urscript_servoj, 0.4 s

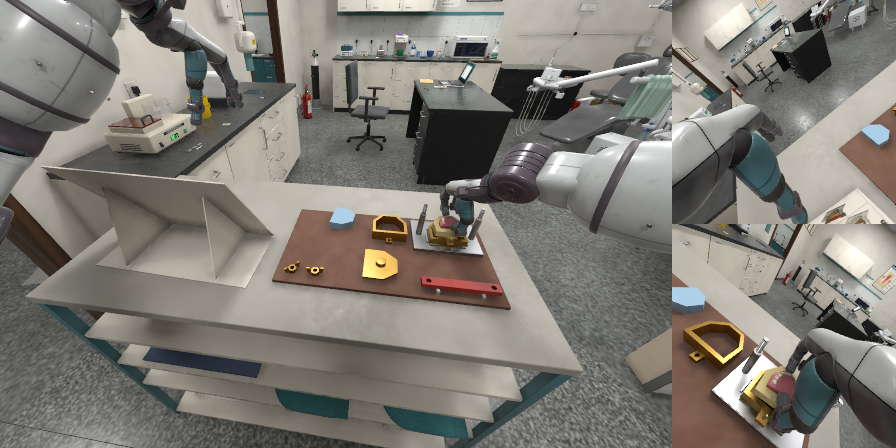R joints 124 43 -105 100 62 -49 50, 833 -115 73, 5 2 -100, 94 33 5, 21, tips 24 30 134, 26 87 135, 9 56 79. L joints 96 61 -30 100 66 -98 23, 737 459 348, 0 0 -100, -100 0 0, 119, tips 21 14 152, 30 -130 154, 6 -130 154. Torso joints 424. Camera 223 25 508, 75 22 -63, 29 -96 0
servoj([2.1645, 0.7565, -1.8244, 1.7426, 1.0802, -0.8564, 0.8807]) # right
rq_move(210) # right
set_thumb([0.024, 0.030, 0.134]) # right
set_index([0.026, 0.087, 0.135]) # right
set_middle([0.009, 0.056, 0.079]) # right
servoj([1.6797, 1.0651, -0.5215, 1.7404, 1.1572, -1.7116, 0.3998]) # left
rq_move(0) # left
set_thumb([0.021, 0.014, 0.152]) # left
set_index([0.030, -0.130, 0.154]) # left
set_middle([0.006, -0.130, 0.154]) # left
set_torso([0.424])

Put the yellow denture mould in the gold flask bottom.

servoj([2.1578, 0.7528, -1.8138, 1.7337, 1.0812, -0.8781, 0.9340]) # right
rq_move(243) # right
set_thumb([0.027, 0.052, 0.124]) # right
set_index([0.029, 0.066, 0.127]) # right
